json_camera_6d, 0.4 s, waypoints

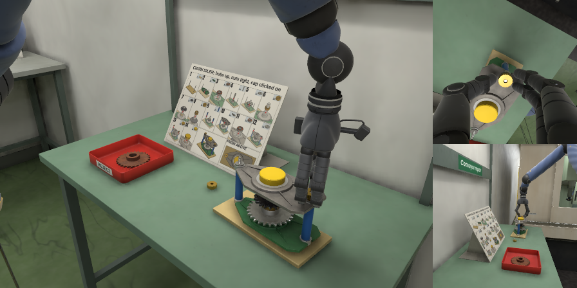R 199 95 734, 0 90 43, -40 39 -83, 33, tips 0 -28 176, 15 27 178, -15 27 178. Base. Camera 562, 0 -90 -44
{"arm": {"position": [0.199, 0.095, 0.734], "rotation": [0.915, 0.173, -0.364, -0.403, 0.394, -0.826], "gripper": 0.033, "thumb": [0.000, -0.028, 0.176], "index": [0.015, 0.027, 0.178], "middle": [-0.015, 0.027, 0.178]}, "base": [0.000, 0.000, 0.000]}

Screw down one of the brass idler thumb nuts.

{"arm": {"position": [0.197, 0.095, 0.735], "rotation": [0.914, -0.177, 0.365, 0.406, 0.400, -0.822], "gripper": 0.033, "thumb": [0.000, -0.028, 0.176], "index": [0.015, 0.027, 0.178], "middle": [-0.015, 0.026, 0.178]}, "base": [0.000, 0.000, 0.000]}
